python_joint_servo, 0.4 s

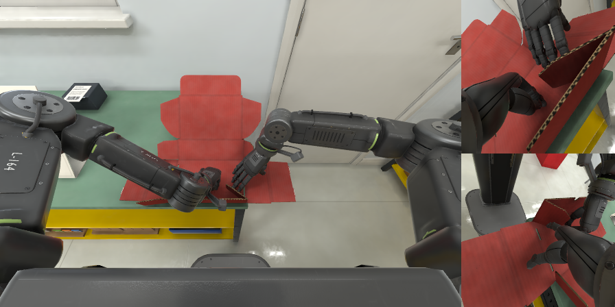R joints 78 40 -95 112 91 -70 -51, 397 -95 802, 16 -27 -95, -48 82 -31, 81, tips 15 24 105, 23 120 82, 6 135 78, -15 122 81, -32 104 71. L joints 89 30 -126 135 22 -73 108, 367 51 773, 1 0 -100, -95 31 -1, 0, tips 12 -42 102, 18 -37 104, 5 -41 104, -10 -42 102, -23 -44 92. Torso joints 644. Base. Head 0 54. Camera 124 0 1304, 58 0 -81, 0 -100 0
right.servo_j([1.354, 0.706, -1.650, 1.960, 1.589, -1.217, -0.889])
right.gripper.move(0.081)
right.move_thumb(0.015, 0.024, 0.105)
right.move_index(0.023, 0.120, 0.082)
right.move_middle(0.006, 0.135, 0.078)
right.move_ring(-0.015, 0.122, 0.081)
right.move_little(-0.032, 0.104, 0.071)
left.servo_j([1.558, 0.526, -2.207, 2.357, 0.386, -1.269, 1.882])
left.gripper.move(0.000)
left.move_thumb(0.012, -0.042, 0.102)
left.move_index(0.018, -0.037, 0.104)
left.move_middle(0.005, -0.041, 0.104)
left.move_ring(-0.010, -0.042, 0.102)
left.move_little(-0.023, -0.044, 0.092)
torso.move(0.644)
base.move(0.000, 0.000, 0.000)
head.move(-0.001, 0.949)

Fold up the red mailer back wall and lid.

right.servo_j([1.346, 0.826, -1.653, 2.029, 1.530, -1.192, -0.756])
right.move_index(0.023, 0.120, 0.081)
right.move_middle(0.002, 0.132, 0.081)
right.move_ring(-0.014, 0.122, 0.082)
right.move_little(-0.032, 0.103, 0.071)
left.servo_j([1.543, 0.524, -2.216, 2.342, 0.372, -1.261, 1.885])
left.move_thumb(0.018, -0.070, 0.082)
left.move_index(0.016, -0.021, 0.094)
left.move_middle(0.005, -0.032, 0.099)
head.move(-0.003, 0.948)
